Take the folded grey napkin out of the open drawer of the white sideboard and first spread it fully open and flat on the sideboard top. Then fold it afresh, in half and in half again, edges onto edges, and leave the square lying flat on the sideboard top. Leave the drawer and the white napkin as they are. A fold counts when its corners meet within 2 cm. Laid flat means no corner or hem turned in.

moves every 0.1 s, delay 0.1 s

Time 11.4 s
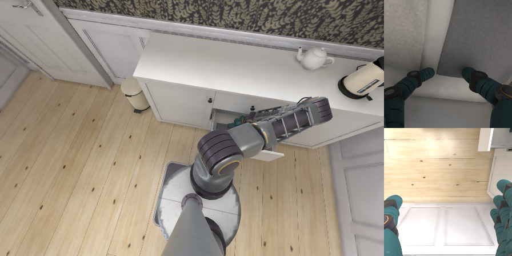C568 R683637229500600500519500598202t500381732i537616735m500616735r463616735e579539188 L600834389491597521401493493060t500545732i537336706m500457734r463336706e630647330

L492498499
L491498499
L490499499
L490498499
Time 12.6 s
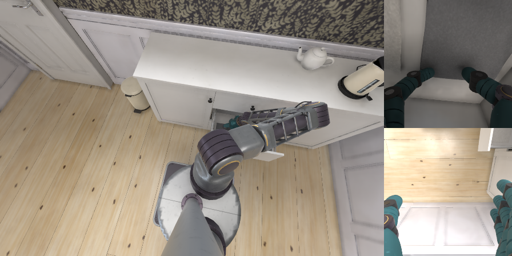C568 R683637229500600500519500598202t500381732i537616735m500616735r463616735e579539188 L589834388491598521401493493060t500545732i537336706m500457734r463336706e631652327

hold
hold
hold
hold
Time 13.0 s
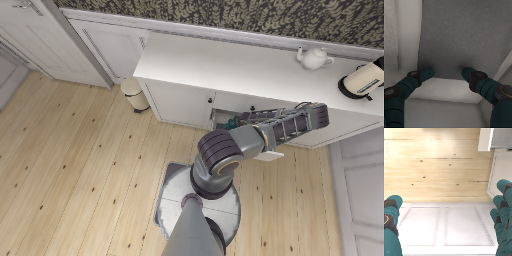C568 R683637229500600500519500598202t500381732i537616735m500616735r463616735e579539188 L588834388491597521401493492060t500545732i537336706m500457734r463336706e631653327

hold
L499497499
L498496499
hold
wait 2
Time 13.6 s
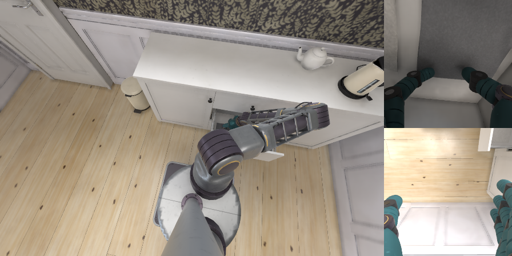C568 R683637229500600500519500598202t500381732i537616735m500616735r463616735e579539188 L588833388491597521401493492060t500545732i537336706m500457734r463336706e631652326

L503496500
L507494500
L514493500
L519495501e498489509
L521498501e497489511
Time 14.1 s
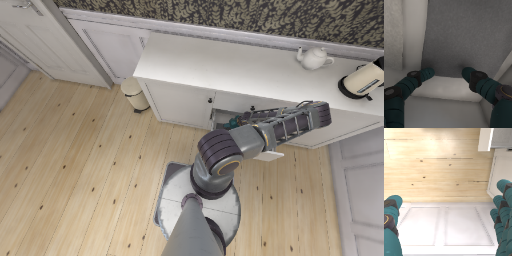C568 R683637229500600500519500598202t500381732i537616735m500616735r463616735e579539188 L591832388491597521401493492060t500545732i537336706m500457734r463336706e631650327

L519500501e496492512
L513502501e496499509
L507503500e496502508
L502502500e498505503
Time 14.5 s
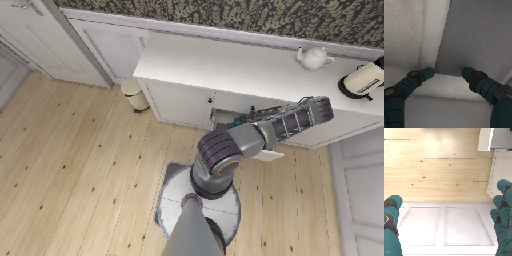C568 R683637229500600500519500598202t500381732i537616735m500616735r463616735e579539188 L599833389491597521401492492060t500545732i537336706m500457734r463336706e630646330

L499501498e499505501
L497499499e500506498
L496499499e500505498
L497499499e499503501
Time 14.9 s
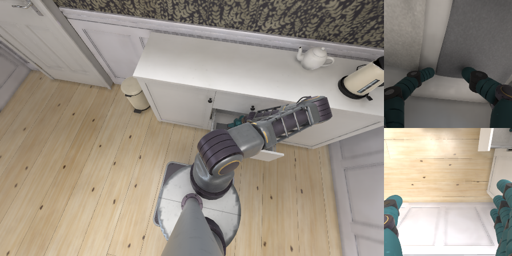C568 R683637229500600500519500598202t500381732i537616735m500616735r463616735e579539188 L599834389491597521401493492060t500545732i537336706m500457734r463336706e630648331

Le499502502
hold
hold
L497497500
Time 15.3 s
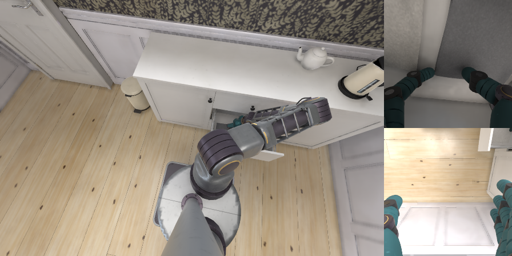C568 R683637229500600500519500598202t500381732i537616735m500616735r463616735e579539188 L599834389491597521401493492060t500545732i537336706m500457734r463336706e630648330

L493498499
L491498499
L492498499e500505498
L492498499e500505498
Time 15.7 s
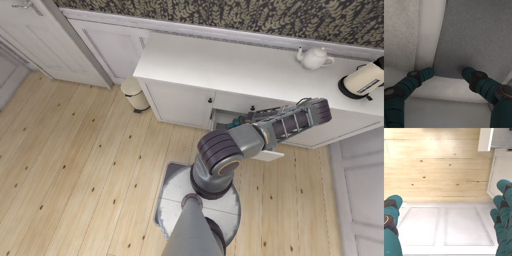C568 R683637229500600500519500598202t500381732i537616735m500616735r463616735e579539188 L597834389491597521401493493060t500545732i537336706m500457734r463336706e630649329

L491498499e500505498
L490498499e499506500
L491498499e499503501
L492499499e499505500
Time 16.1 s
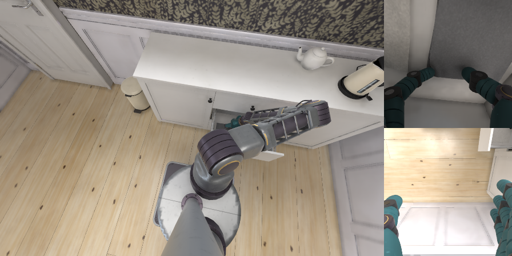C568 R683638229500600500519500598202t500381732i537616735m500616735r463616735e579539188 L593834388491597521401493493060t500545732i537336706m500457734r463336706e631651328

L492499499e500505498
L492498499e500505498
L492498499e499504501
L491498500500500500500e499505500
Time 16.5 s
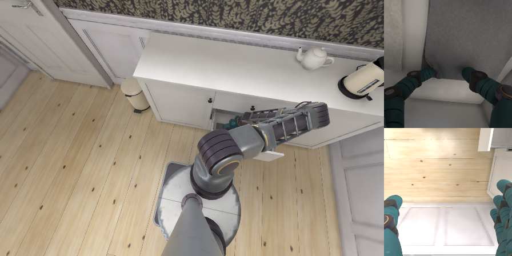C568 R683638229500600500519500598202t500381732i537616735m500616735r463616735e579539188 L590834388491597520401493492060t500545732i537336706m500457734r463336706e631652327

L492498500e499504500
L495498499e500502499
Le499501502
hold
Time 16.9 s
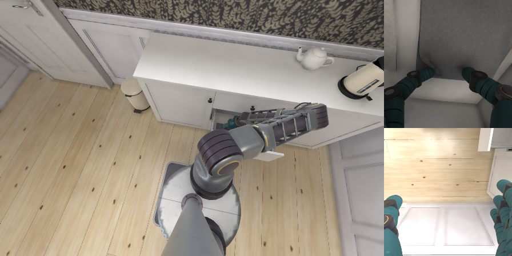C568 R683638229500600500519500598202t500381732i537616735m500616735r463616735e579539188 L587834388492598520401493492060t500545732i537336706m500457734r463336706e631654326

hold
L501498499t500497500m500502500
Lt500495500m500505500
L502498500t500495500
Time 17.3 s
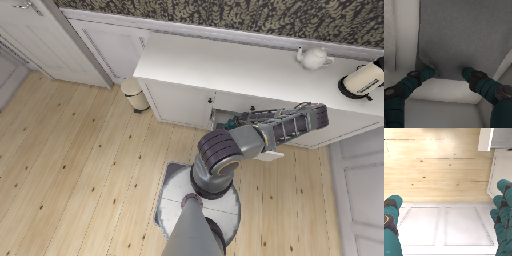C568 R683638229500600500519500598202t500381732i537616735m500616735r463616735e579539188 L587834388491598520401493492059t500545732i537336706m500458734r463336706e631653326

L502498500t500495500m500504500
L502498500t500495500m500504500
L502498500t500495500m500504500
L502498500t500495500m500504500
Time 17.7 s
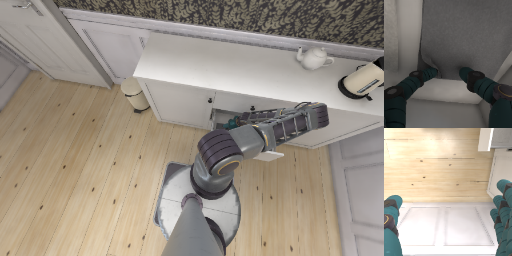C568 R683638229500600500519500598202t500381732i537616735m500616735r463616735e579539188 L588834388491598520401493492047t500539732i537336706m500463734r463336706e631653327

L502498500t500495500m500504500
L502498500t500495500m500504500
L502497500t500495500m500504500
L502497500t500495500m500504500
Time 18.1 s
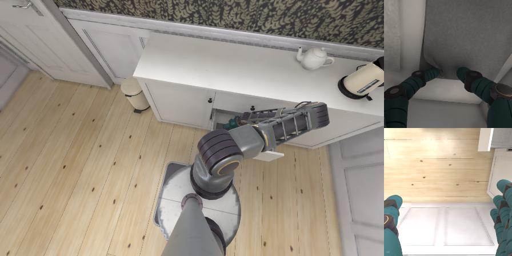C568 R683638229500600500519500598202t500381732i537616735m500616735r463616735e579539188 L589834388491597520401493492037t500533732i537336706m500468734r463336706e631652327

L502498499t500496500m500504500
L502498499t500496500m500504500
L502498499t500496500m500504500
L502498500t500496500m500504500
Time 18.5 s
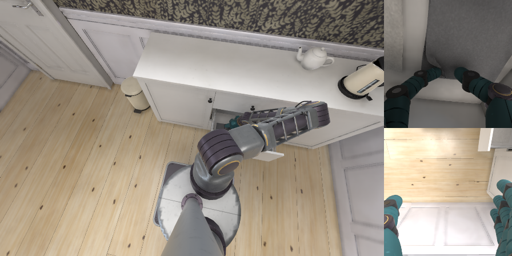C568 R683638229500600500519500598202t500381732i537616735m500616735r463616735e579539188 L591834388491597520401493492027t500528732i537336706m500473734r463336706e631652327

L501498500t500496500m500504500
L501498499t500496500m500504500
L502498499t500496500m500504500e500500500
L502498499t500496500m500504500e500500500
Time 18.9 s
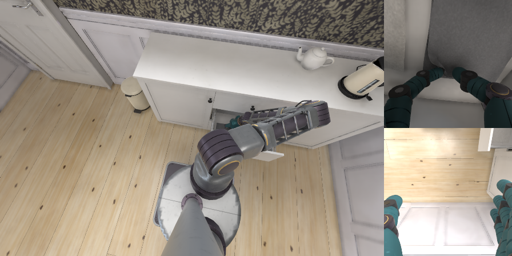C568 R683638229500600500519500598202t500381732i537616735m500616735r463616735e579539188 L592834388491598520401493492018t500524732i537336706m500478734r463336706e631651328

L502498500t500496500m500504500e499499503
Lt500496500m500504500e499501502
Lt500496500m500504500
Lt500496500m500504500
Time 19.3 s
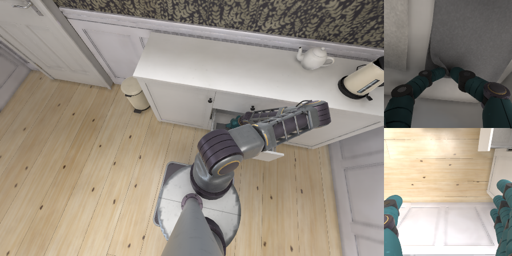C568 R683637229500600500519500598202t500381732i537616735m500616735r463616735e579539188 L593834388491597520401493492008t500519732i537336706m500482734r463336706e631651328

Lt500496500m500504500
Lt500496500m500504500
Lt500496500m500505500
L499498499t500496500m500505500
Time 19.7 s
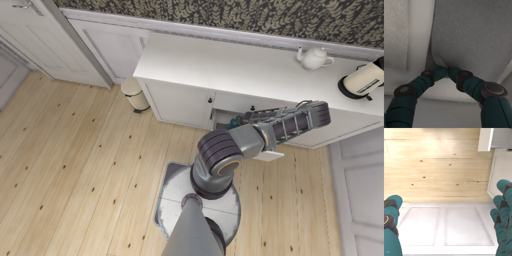C568 R683638229500600500519500598202t500381732i537616735m500616735r463616735e579539188 L593834388491598520401493492000t500515732i537336706m500486735r463336706e631651327

L498493497t500495500m500506500
L497488495t500497499i500501501m500505498r500501501
L495481493t500492497i500506505m500512495r500506505
L493478491t500487495i500510508m500519492r500510508
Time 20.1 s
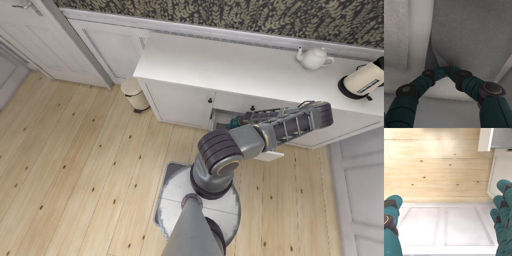C568 R683637229500600500519500598202t500381732i537616735m500616735r463616735e579539188 L592831387492598520401493492000t500514733i537336707m500486736r463336707e632649326

L492477489t500486494i500510508m500521491r500510508
L492478487i500510508r500510508
L490478487t500487494i500510507r500510507
L490479487i500511507r500511507e505486489
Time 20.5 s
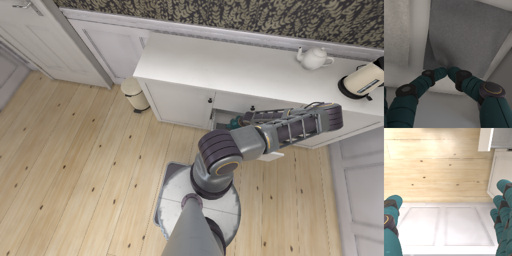C568 R683638229500600500519500598202t500381732i537616735m500616735r463616735e579539189 L589821382492597521400493493000t500514733i537348717m500487736r463348717e635643320

L492482488i500511507r500511507e504489490
L493486490i500511507r500511507e502491495
L495490493i500511506r500511506e501493498
L496493495i500511506r500511506e500496500
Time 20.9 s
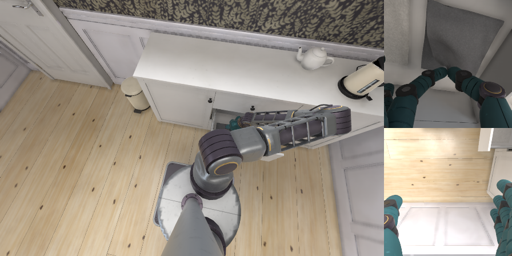C568 R683638229500600500519500598202t500381732i537616735m500616735r463616735e579539189 L586815378492597521401493492000t500514733i537362725m500487736r463362725e637639315

Li500511505r500511505e500497501
Li500508504r500508504
hold
hold
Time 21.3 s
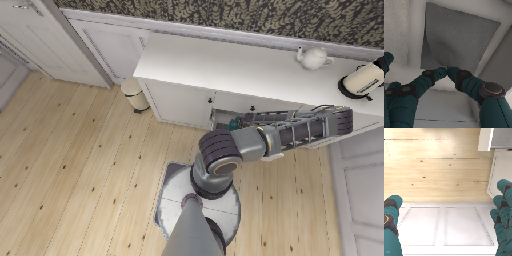C568 R683638229500600500519500598202t500381732i537616735m500616735r463616735e579539189 L585814377491597521401493492000t500514733i537374731m500487736r463374731e637638314

hold
Li500501500r500501500
hold
hold
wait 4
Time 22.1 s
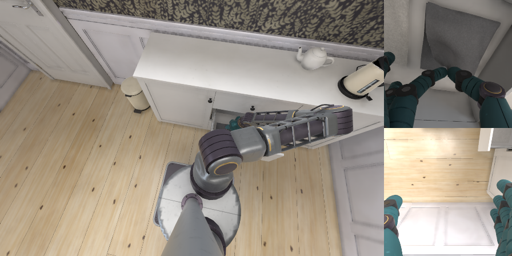C568 R683638229500600500519500598202t500381732i537616735m500616735r463616735e579539189 L585814377491598520401493492000t500514733i537376732m500487736r463376732e637637314

hold
hold
hold
hold
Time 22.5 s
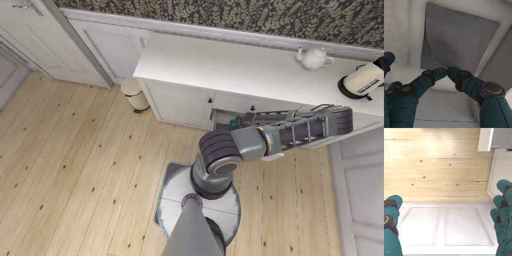C568 R683638229500600500519500598202t500381732i537616735m500616735r463616735e579539189 L585814377491598520401493492000t500514733i537376732m500486736r463376732e637637314

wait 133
Ri500503499r500503499
Ri500516494r500516494
Ri500523489r500523489
Ri500529484r500529484
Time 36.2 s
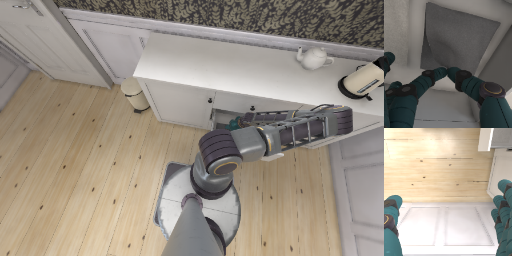C568 R683638229500600500519500598202t500381732i537621733m500616735r463621733e579539189 L585814377491598520401493492000t500513732i537376732m500486736r463376732e637637314

Ri500528482r500528482
Ri500525482r500525482
Ri500515489r500515489
Ri500507494r500507494
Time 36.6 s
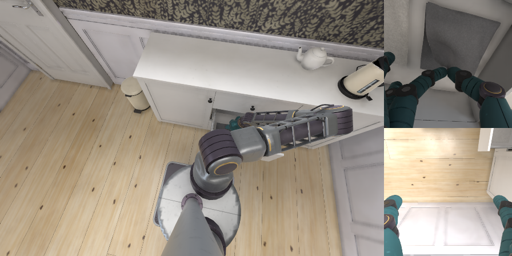C568 R683638229500600500519500598202t500381732i537657713m500616735r463657713e579539189 L585814377491598520401493492000t500513732i537376732m500486736r463376732e637637314

Ri500502498r500502498
hold
hold
Le498496508
Le494489521
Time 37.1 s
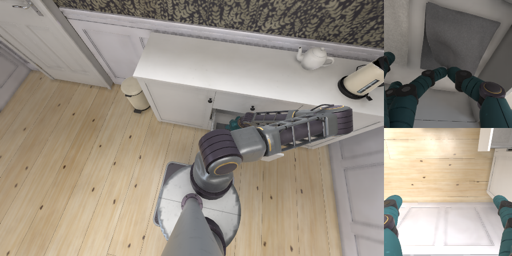C568 R683638229500600500519500598202t500381732i537664707m500616735r463664707e579539189 L585814377491598520401493492000t500513732i537376732m500486736r463376732e637637314

Le490485531
Le489483532
L500498499e487485533
Le487485531
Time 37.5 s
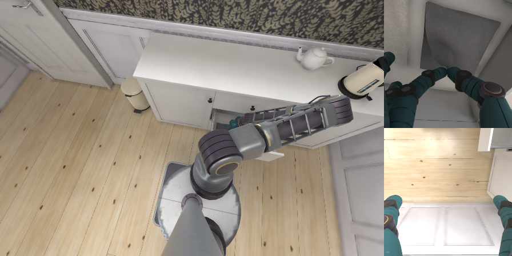C568 R683638229500600500519500598202t500381732i537664707m500616735r463664707e579539188 L585814377491597521401493492000t500513732i537376732m500486736r463376732e634632324

Le487487529
Le487489527
Le486491527
L500498500499500499500e486491526
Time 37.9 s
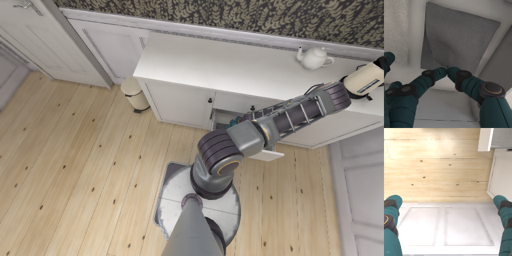C568 R683637229500600500519500598202t500381732i537664707m500616735r463664707e579539189 L585814377491597521401492492000t500513732i537376732m500486736r463376732e629627334

Le487492523
Le486494523
Rt500502500m500498500 L499497499e486494522
Rt500508500m500493500 L499487498499501499500e490486514
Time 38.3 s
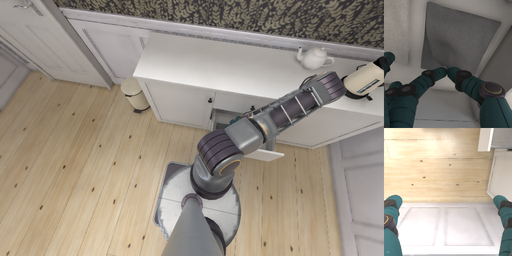C568 R683637229500600500519500598202t500381732i537664707m500616735r463664707e579539188 L586814377491597520401493493000t500513732i537376732m500486736r463376732e624623343

Rt500512500m500488500 L498476495499502499500e493476507
Rt500511500m500489500 L497462493499504498500e492464504
Rt500508499m500489499 L497451491499506498500e490454501
Rt500506499m500489499 L497446491498507498500e487447499
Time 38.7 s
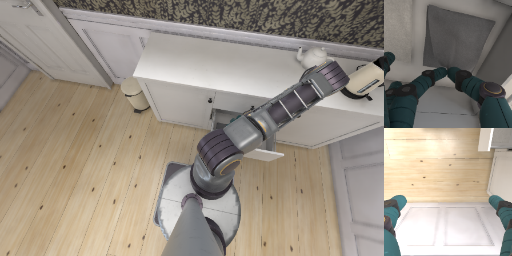C568 R683638229500600500519500598184t500392732i537664707m500604735r463664707e579539188 L585805375494598520400494496000t500513732i537376732m500486736r463376732e621613346

Rt500506500m500489500 L497445491498506499500e484445497
Rt500507500m500488500 L496446491498506499500e482446495
Rt500508500m500487500 L496446491499506499500e479445493
R498499500t500508500m500488500 L497446491499507499500e474445493
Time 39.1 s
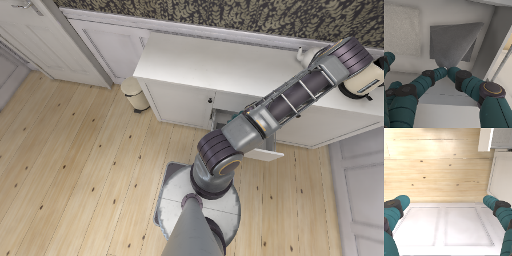C568 R683637229500600500519500598162t500400732i537664707m500590735r463664707e579539188 L584781371499598519400497506000t500513732i537376732m500486736r463376732e614589344

R498500501t500508500m500488500 L497445492499506499500e470443491
R497500503501502500500t500508500m500488500 L499445494498505499500e464442490
R497501503501504502500t500509500m500488500 L498445496498504500500e458443488
R497502504502506504500t500510500m500488500 L500445498498502500500
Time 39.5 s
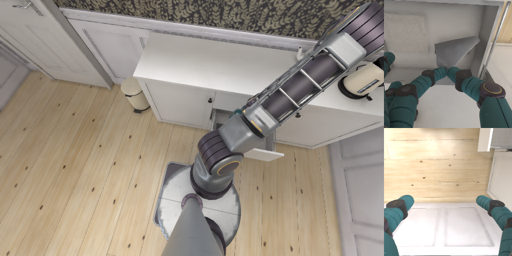C568 R683638230500600500521500598138t500409732i537664707m500575734r463664707e579539189 L584758368503598517401500516000t500513732i537376732m500486736r463376732e601564341

R498503505502509505500t500510499m500488500 L501446498498500500500
R497504506503510506500t500510500m500488500 L501448500498500501500
R496504508503510506500t500511500m500488500 L502449502498500502500
R496504508503510506500t500511500m500488500 L502450502497499502500e444464487
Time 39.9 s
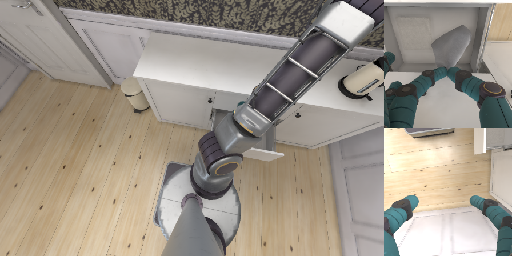C568 R682640232492600504533499595112t500420732i537664707m500560734r463664707e584543191 L584736367504599514402501519000t500513732i537376732m500486736r463376732e578540335

R496505508503510506500t500510500m500489500 L501451503e441470490
R495506509503509506500t500511500m500495500 L501451504498499501500e438476493
R494508512503509506500t500512500m500496500 L501450504498500501500
R492510516504510506500t500512500 L501449504498500501500
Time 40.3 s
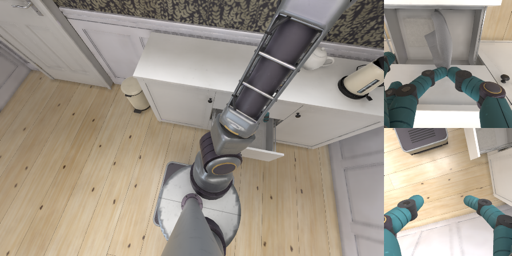C568 R681642237484598509547499589088t500432732i537664707m500548735r463664707e589548192 L585715368503599511402501518000t500513732i537376732m500486736r463376732e550525330

R489513520505509508500t500512500 L500447504500499501500e438490494
R487515523507507510500t500512500 L498445505502499500500e441493491
R485518528510505511500t500502499i500500501m500495499r500500501 L497444505503499500500e444497489
R483521531511505512500t500507498i500493506m500485497r500493506 L497445506504499500500e449501490
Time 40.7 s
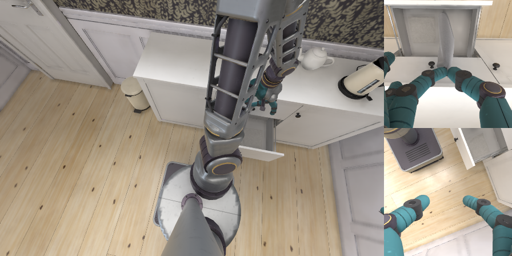C568 R677648246474595518558501582072t500446732i537664707m500546735r463664707e594553194 L585693369503599511402501519000t500513732i537376732m500486736r463376732e519521326

R481523534512504513500t500504500i500501500m500501500r500501500 L497445507505500501500e454503490
R480524537512504512500t500507499i500498501m500496499r500498501 L496445507505500500500
R478525538512505512500t500502501i500504497m500508502r500504497 L496446507504499500500
R476524539512505512500 L495446507504499501500
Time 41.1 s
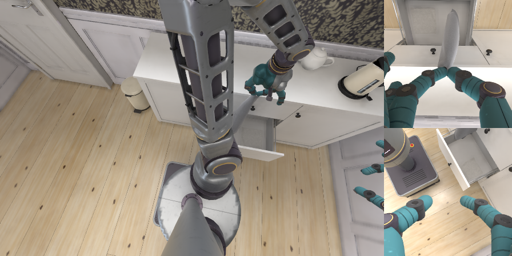C568 R669658261459585534563500578061t500451731i537662708m500540733r463662708e601563194 L584669372505598518402502519000t500513732i537376732m500486736r463376732e494522321

R475522540512505512500 L495446507504499501500
R473521540511505512500 L495447506505499500500
R472519540511504512500 L494449506505499500500
R470516540512502511500 L493450505506499501500
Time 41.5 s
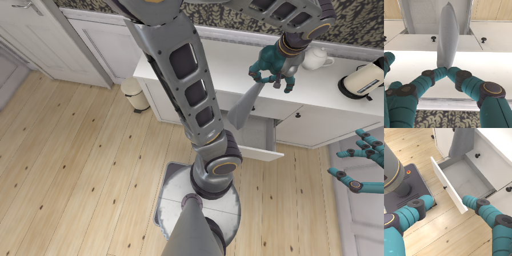C568 R658668279447570548568501574064t500452732i537664707m500545735r463664707e607572194 L582647375507597524402502519000t500513732i537376732m500486736r463376732e478525315

R469515540513501511500 L493452505506499501500
R468514540512501511500 L493453505506499500500
R467513540512502511500e511526506 L492454505506499500500
R466512541512502510500 L492455505506499500500
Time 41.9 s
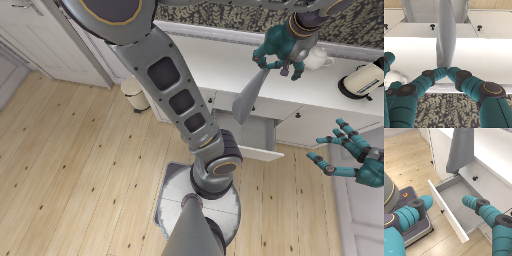C568 R645675297437551558568501573065t500452732i537663707m500545735r463663707e613583195 L580627378508594533402502519000t500513732i537376732m500486736r463376732e470528310

R466512540511501510500 L492456504506500500500
R466511540511501511500 L492455504506500500500
R466512540511501511500 L492455504506499500500
R467511538510502510500 L492457504506499500500
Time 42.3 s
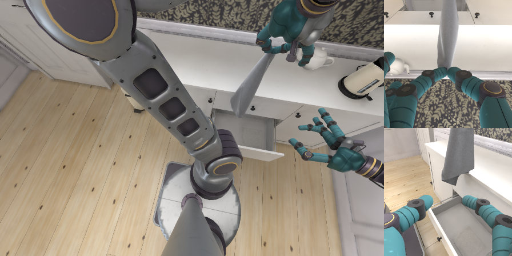C568 R631679315430530565568501573065t500452732i537663707m500545735r463663707e617595199 L577608380509591541402501519000t500513732i537376732m500486736r463376732e464530306

R471509533509502508500 L493463503505499500500
R477507526507502506500 L494470502504499500500e501499500
R484504517505501504500 L496479502503499500500e502498501
R489502511503501503500 L498486501503499500500e503497500
